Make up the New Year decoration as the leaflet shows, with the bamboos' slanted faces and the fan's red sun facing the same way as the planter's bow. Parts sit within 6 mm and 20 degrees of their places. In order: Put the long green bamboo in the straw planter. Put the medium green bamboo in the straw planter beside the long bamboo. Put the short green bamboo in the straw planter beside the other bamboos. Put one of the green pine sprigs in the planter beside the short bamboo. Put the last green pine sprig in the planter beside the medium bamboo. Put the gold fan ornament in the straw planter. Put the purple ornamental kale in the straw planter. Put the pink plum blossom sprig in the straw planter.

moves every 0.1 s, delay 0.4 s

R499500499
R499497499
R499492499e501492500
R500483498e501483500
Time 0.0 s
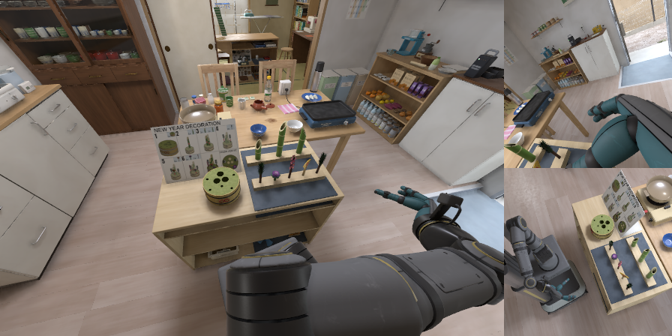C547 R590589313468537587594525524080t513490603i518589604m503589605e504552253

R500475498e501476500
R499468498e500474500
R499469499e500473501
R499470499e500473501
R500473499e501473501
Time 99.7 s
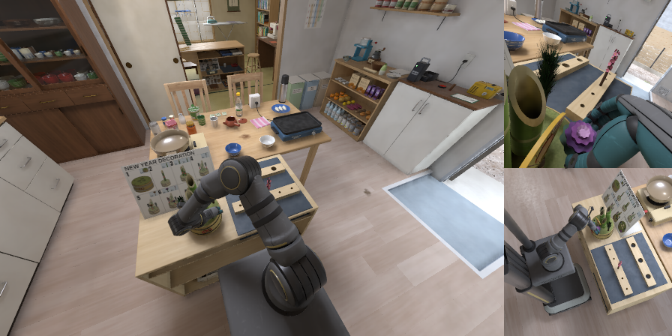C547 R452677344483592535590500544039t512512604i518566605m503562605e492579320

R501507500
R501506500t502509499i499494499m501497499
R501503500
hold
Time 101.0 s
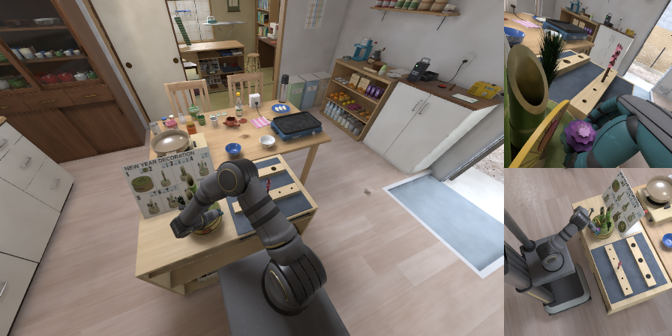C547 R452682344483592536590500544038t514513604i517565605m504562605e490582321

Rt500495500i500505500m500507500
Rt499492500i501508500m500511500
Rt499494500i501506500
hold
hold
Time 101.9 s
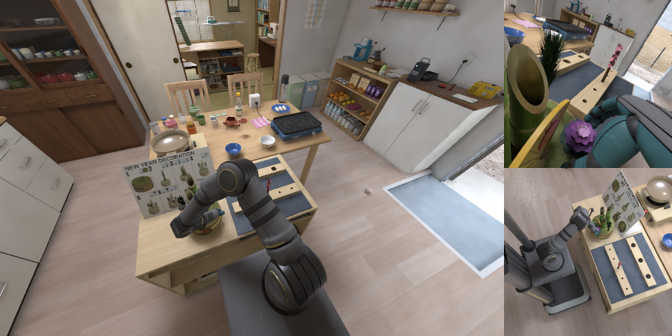C547 R452682344483592535590500544059t513504605i518575605m504575605e490582321

R514476499
R524467502501501500500t500503500i500498500m500497500
R537464509501502501500t500505500i500496500m500495500
R547467516502503501500t500505500i500496500e540463491
R554472523t500505500i500495500m500495500
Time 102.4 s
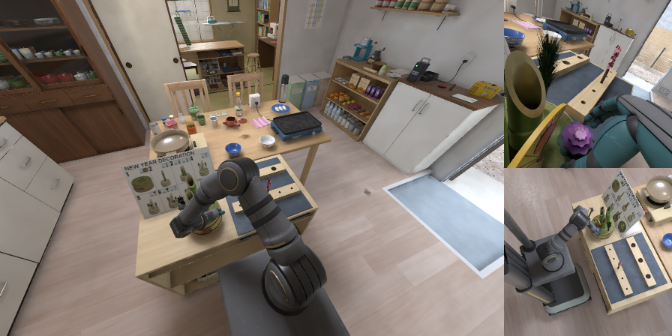C547 R453679344483592535590500544059t513503604i518575605m504575605e491580320

R557477526501503500500t500504500i500495500
R558480528501503500500t500504500i500498500m500499500
R559483529501503500500t500501500i500499500m500499500
R559485529t500503500i500498500m500498500
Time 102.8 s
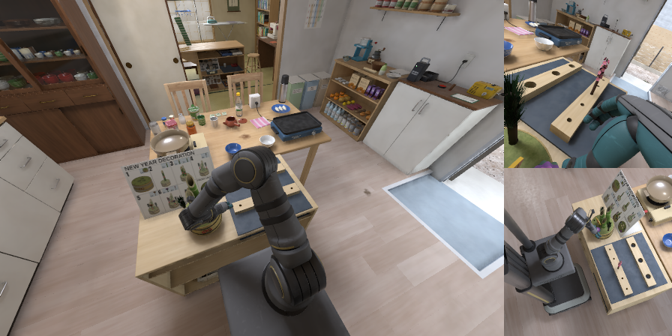C547 R465668347482591537590500543051t513508604i518572605m504571605e501569318

R560487529501502500500t499500500i500499500m500499500
R560488528
R561489528502501500500t500499500
R560493528502499500500
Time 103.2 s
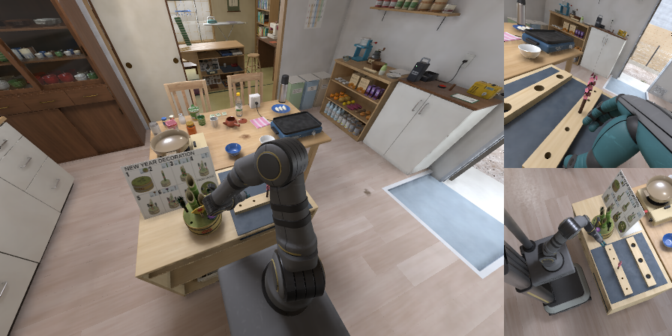C548 R487662354483591539592500540044t513511605i518568605m504568605e516559310

R559497527502498501500
R552502526502496501500
R542507523502495501500e519505507
R527510518
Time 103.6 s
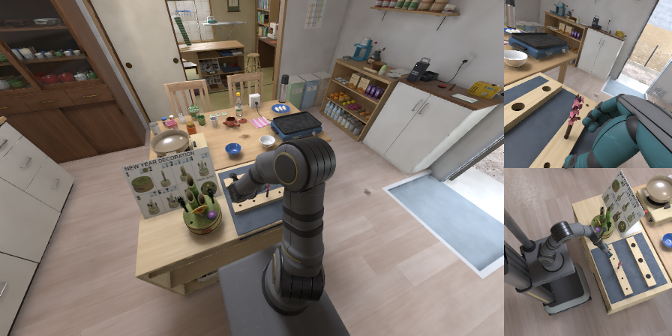C548 R507658364483590540592500539043t512511605i518567605m504567605e524554302

R514511514501498500500
hold
hold
R500501501
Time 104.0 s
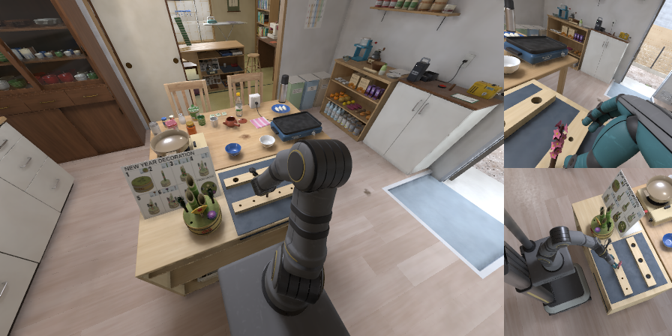C548 R524659373480589541590500543043t513511605i518567605m504567605e530553301

hold
hold
hold
hold
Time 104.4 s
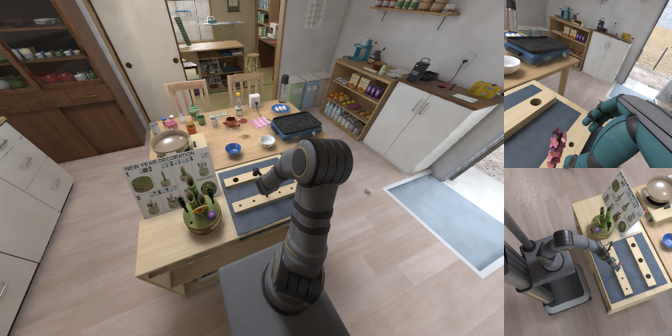C548 R526661375480589542590500544043t513511605i518567605m504567605e533555304

hold
R499500500
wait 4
R499504504
R497509508
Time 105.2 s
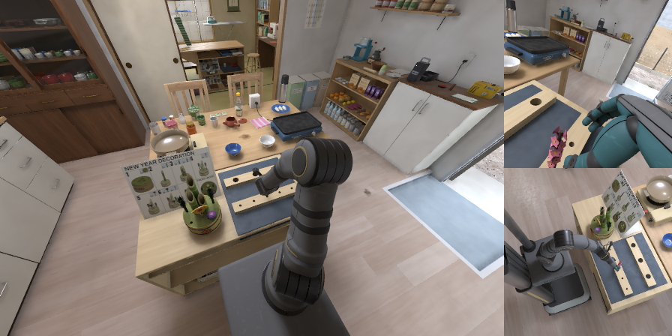C548 R526662375480589542590500544043t513511605i518567605m504567605e532555305

R495516512
R494520514
R494518514
R495514511
R497508506
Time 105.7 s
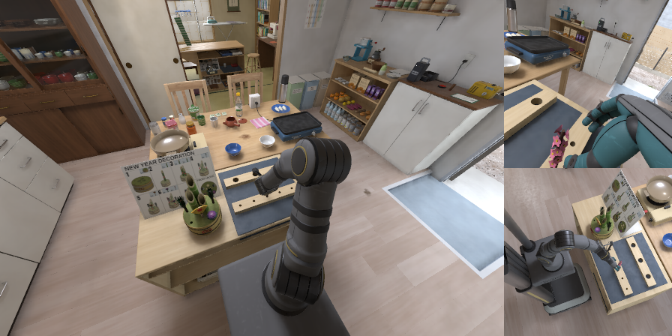C548 R525663376480589542590500544043t513511605i518567605m504567605e533556307

hold
R500501501
Rt500503500i500497500m500497500
Rt500505500i500495500m500495500
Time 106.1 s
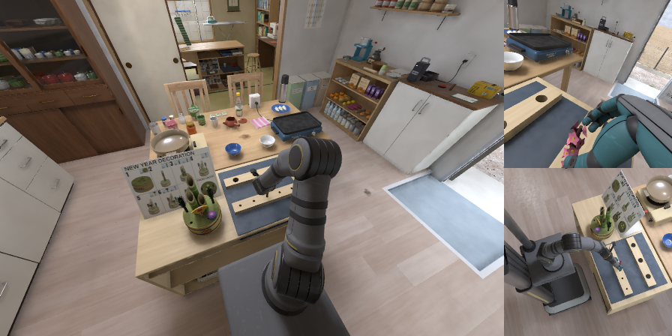C548 R523669380480589542590500544043t513511605i518567605m504567605e533562314

Ri500495500
Rt500505500i500495500m500495500
Rt500504500i500494500m500495500
Rt500504500i500495500m500495500
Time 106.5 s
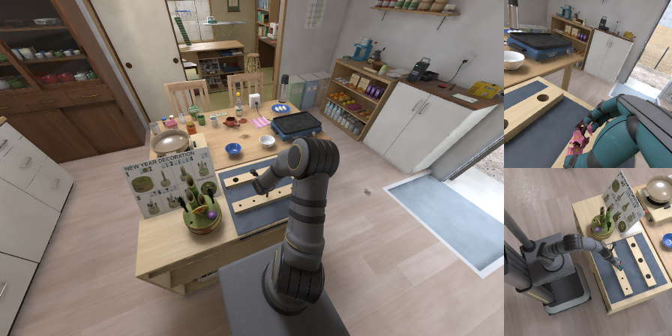C548 R523670381480589542590500544041t513512605i518566605m504566605e533563315

Rt500504500i500494500m499495500
Rt500504500i500494500m499495500
Rt500504500i500494500m500495500
Rt500505500i500494500m500495500
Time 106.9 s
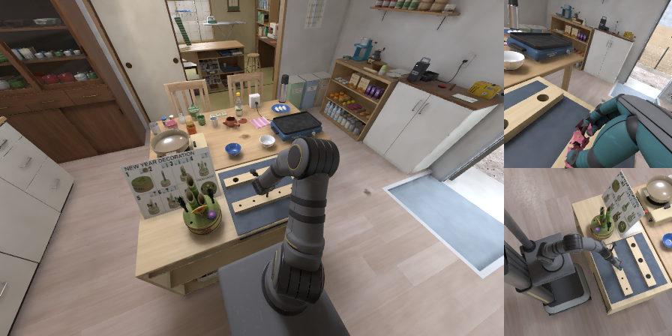C548 R523670381480589542590500544029t513518605i518559606m504560605e533563315

Rt500505500i500494500m500495500
Rt499500500i500499500m500495500
Rm500495500
Rt500500499i500500499m500494500
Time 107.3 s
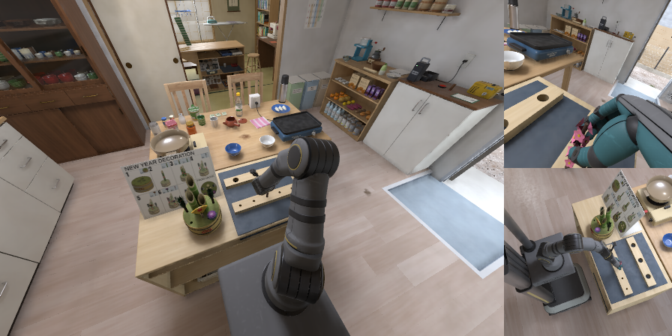C548 R523670381480589542590500544019t513522605i518553606m503554605e533563315

R500499501t500507498i500494498m500500499
R500493501t501513498i500492498m500500499
R500486501t501513497
R500476500t501511498m500498499
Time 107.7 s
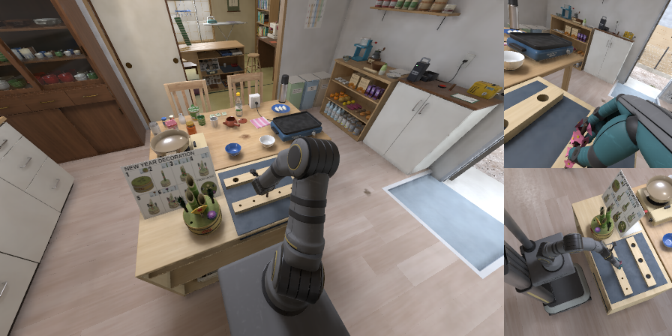C548 R523670381480589542590500544017t513521605i518552606m503549606e533563315

R499470499t501509498i499491498
R494471494i499491497
R485478486499501500500
R472485475499502500500
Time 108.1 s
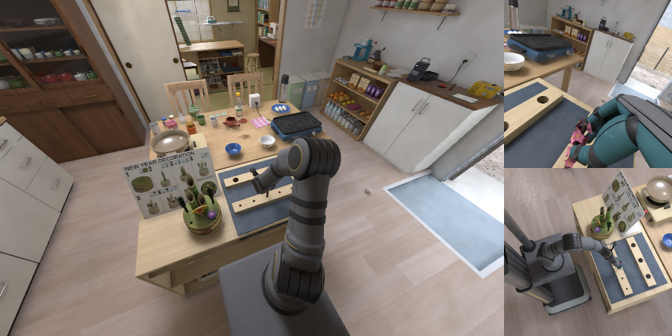C548 R523667381480589542590500544014t512524605i518551606m503549605e533562313

R462489466499503500500
R454491460500503500500
R451492456499503500500t502511497i499491497
R450492455499503499500t502513497i499490497m501498499
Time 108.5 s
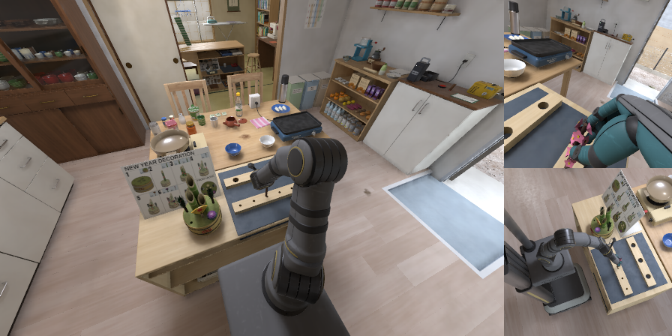C548 R520658378480589542590500543014t512523605i518551606m503549605e531556306

R450491455e485497491
R449490455499502500500e486499494
R449489456499502500500i499489496m500497499
R448489457t503512497
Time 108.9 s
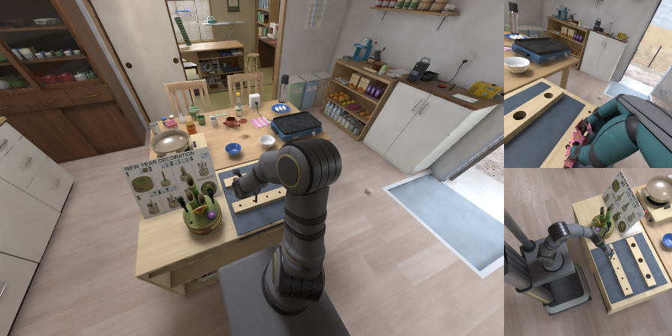C548 R505655365481589542592500540014t512523605i518551606m503549605e525552300

R447489458
R445490459499500500500
R444490461
R443491464499499500500
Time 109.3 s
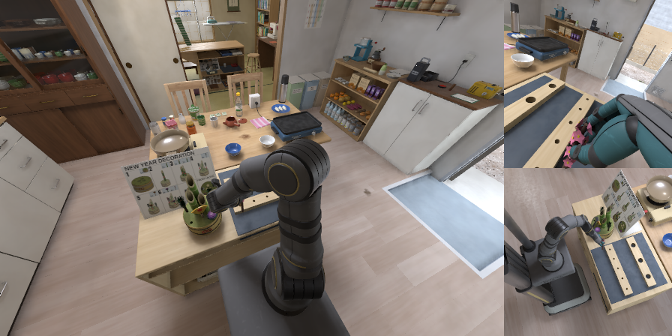C548 R488652349483589542593500538013t512523605i518551606m504549605e520551297

R442491467499498500500
R440491473499498500500
R438492481499497500500
R438494496499497500500
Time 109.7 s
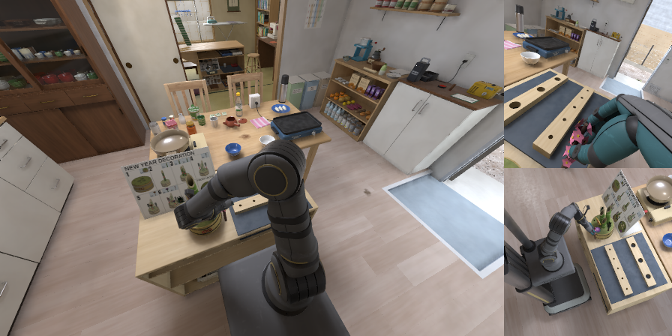C547 R467647338483589542593500538013t513523605i518551606m503548605e510553302

R441496510499496500500
R452499523499496500500
R464502528
R478506525
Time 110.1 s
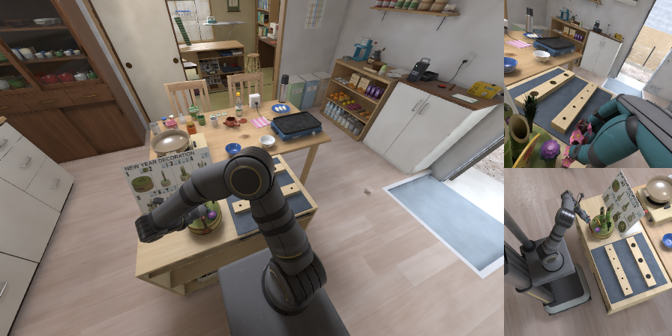C547 R446644329483590540592500540013t513523605i518551606m503548605e498560306

R488507518501498501500
R495506510
Rt501509498i499491497m500501500
hold
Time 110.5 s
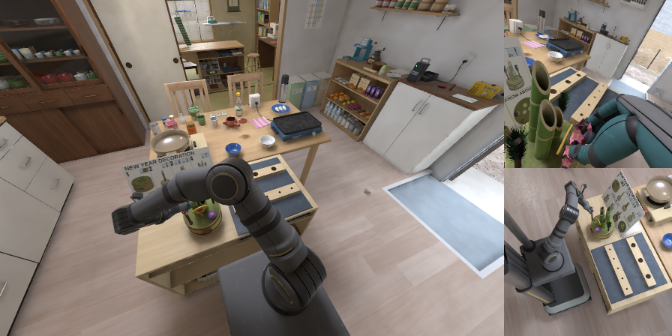C547 R430644335482591538590499543013t513523605i518551606m503548605e488570308

hold
Ri500491497
hold
R502499501t501508498i500492497m500499499
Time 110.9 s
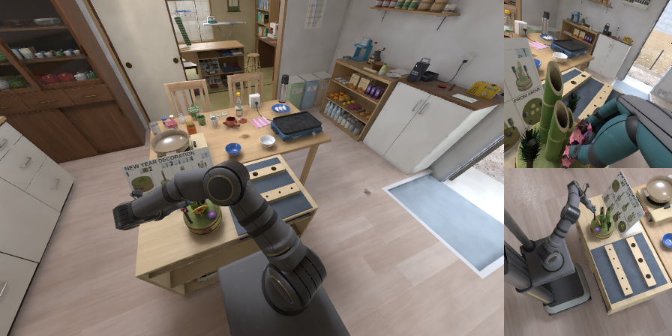C547 R428646338481590539590500544014t513523605i517551606m503548605e485573310

Rt501507499i500493498
Rt501507498m500499500
hold
hold
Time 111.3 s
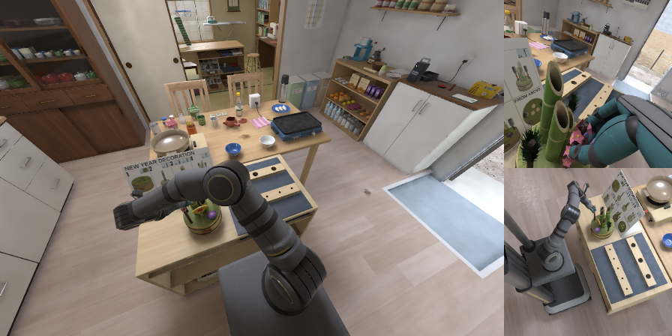C547 R428646338481590539590500544014t513523605i518551606m503549605e486573310

R501500500
R500501498
R500503497
R500505498
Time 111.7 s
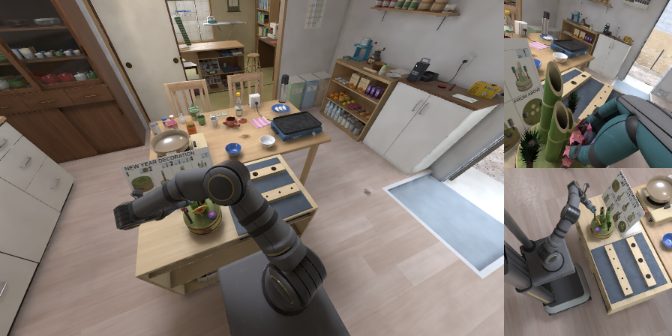C547 R428646338481590539590500544014t513523605i518551606m503548605e486572310

R501506499
R501507500
R501507500
R501507501
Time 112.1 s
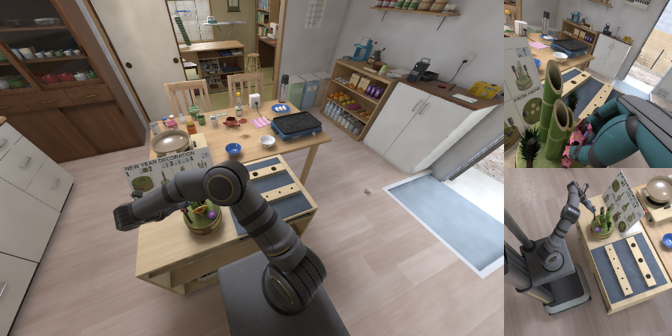C547 R428647337481590539590500544014t513523605i518551606m503548605e485573310

R501499500t502508498i499492497
R500497500
Rt501507499
hold
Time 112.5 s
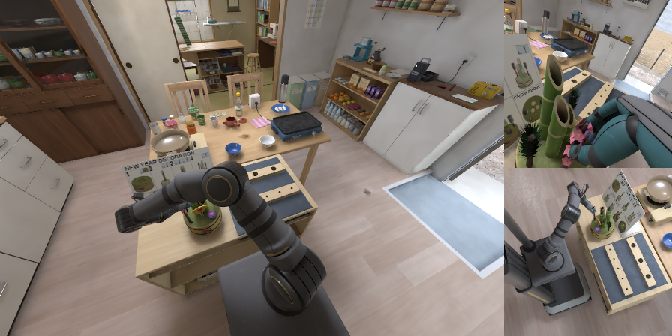C547 R428649337481590539590500544014t513523605i519551606m503548605e485574310

hold
hold
R501497500t501507498i499494498
R501496500
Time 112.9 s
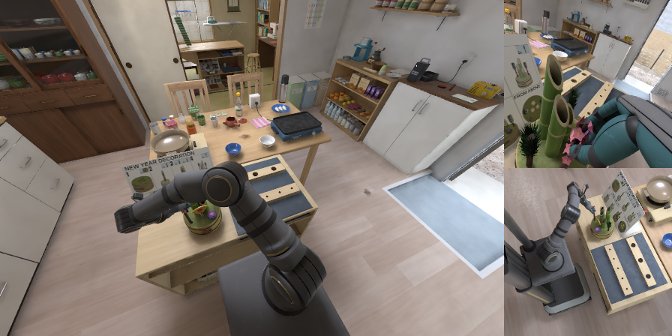C547 R428649337481590539590500544013t513523605i518550606m503548605e485574310

R501494500
R501494500
hold
R501497501
